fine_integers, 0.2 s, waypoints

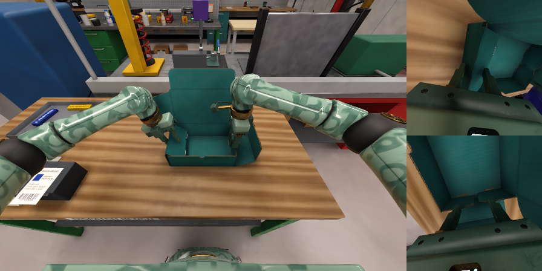R 501 -119 88, 1 0 -100, 100 1 1, 64. L 503 124 66, 0 -37 -93, 0 -93 37, 40. Base. Head 0 48. Camera 148 1 496, 67 0 -75, 0 -100 0
50106,-11940,8789,22062,22302,96,6368,50319,12355,6629,27629,19,10,4024,0,0,0,8,8432

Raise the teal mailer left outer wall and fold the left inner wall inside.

50254,-12023,8144,22113,22303,-22,6408,50460,12567,5875,29531,-54,-9,3025,10,-11,0,-1,8433
